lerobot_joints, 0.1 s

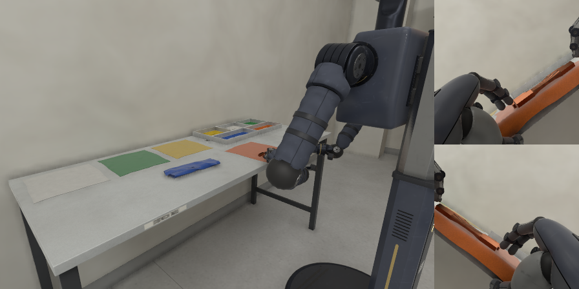R joints 47 49 -116 95 -90 -63 149, 458 -137 800, 68 46 -57, 47 32 82, 44, tips 15 17 124, 24 76 125, 6 76 125, -10 41 66, -21 39 59. L joints 5 33 -70 100 -90 -54 115, 428 51 801, 79 -22 -58, -55 16 -82, 44, tips 15 -17 124, 24 -76 125, 6 -76 125, -10 -41 66, -21 -39 60. Torso joints 730. Base. Camera -277 908 1211, 76 -58 -29, -61 -80 0
{"right_j1.pos": 46.5, "right_j2.pos": 49.0, "right_j3.pos": -116.3, "right_j4.pos": 95.5, "right_j5.pos": -90.2, "right_j6.pos": -62.7, "right_j7.pos": 148.6, "right_grip.pos": 46, "right_thumb_x.pos": 15.2, "right_thumb_y.pos": 17.2, "right_thumb_z.pos": 124.4, "right_index_x.pos": 24.2, "right_index_y.pos": 76.3, "right_index_z.pos": 125.2, "right_middle_x.pos": 6.0, "right_middle_y.pos": 76.3, "right_middle_z.pos": 125.4, "right_ring_x.pos": -10.0, "right_ring_y.pos": 40.6, "right_ring_z.pos": 65.7, "right_little_x.pos": -21.1, "right_little_y.pos": 39.2, "right_little_z.pos": 59.3, "left_j1.pos": 5.3, "left_j2.pos": 32.8, "left_j3.pos": -69.9, "left_j4.pos": 100.2, "left_j5.pos": -89.8, "left_j6.pos": -54.3, "left_j7.pos": 114.6, "left_grip.pos": 46, "left_thumb_x.pos": 15.1, "left_thumb_y.pos": -17.3, "left_thumb_z.pos": 124.3, "left_index_x.pos": 23.5, "left_index_y.pos": -76.2, "left_index_z.pos": 125.5, "left_middle_x.pos": 6.5, "left_middle_y.pos": -76.4, "left_middle_z.pos": 125.4, "left_ring_x.pos": -10.2, "left_ring_y.pos": -40.7, "left_ring_z.pos": 65.5, "left_little_x.pos": -21.5, "left_little_y.pos": -39.4, "left_little_z.pos": 59.6, "t1.pos": 730.3, "forward.pos": 0.0, "left.pos": 0.0, "turn_left.pos": 0.0}

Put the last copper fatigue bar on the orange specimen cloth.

{"right_j1.pos": 46.8, "right_j2.pos": 49.5, "right_j3.pos": -116.2, "right_j4.pos": 96.4, "right_j5.pos": -90.0, "right_j6.pos": -62.4, "right_j7.pos": 148.1, "right_grip.pos": 46, "right_thumb_x.pos": 15.5, "right_thumb_y.pos": 17.4, "right_thumb_z.pos": 124.3, "right_index_x.pos": 24.2, "right_index_y.pos": 76.4, "right_index_z.pos": 125.2, "right_middle_x.pos": 6.0, "right_middle_y.pos": 76.4, "right_middle_z.pos": 125.4, "right_ring_x.pos": -10.0, "right_ring_y.pos": 40.6, "right_ring_z.pos": 65.8, "right_little_x.pos": -21.6, "right_little_y.pos": 39.2, "right_little_z.pos": 59.4, "left_j1.pos": 5.3, "left_j2.pos": 32.9, "left_j3.pos": -69.7, "left_j4.pos": 100.9, "left_j5.pos": -89.3, "left_j6.pos": -54.1, "left_j7.pos": 113.8, "left_grip.pos": 45, "left_thumb_x.pos": 15.2, "left_thumb_y.pos": -17.3, "left_thumb_z.pos": 124.4, "left_index_x.pos": 23.7, "left_index_y.pos": -76.4, "left_index_z.pos": 125.4, "left_middle_x.pos": 6.5, "left_middle_y.pos": -76.6, "left_middle_z.pos": 125.4, "left_ring_x.pos": -10.2, "left_ring_y.pos": -40.6, "left_ring_z.pos": 64.7, "left_little_x.pos": -21.2, "left_little_y.pos": -39.5, "left_little_z.pos": 59.6, "t1.pos": 730.3, "forward.pos": 0.0, "left.pos": 0.0, "turn_left.pos": 0.0}
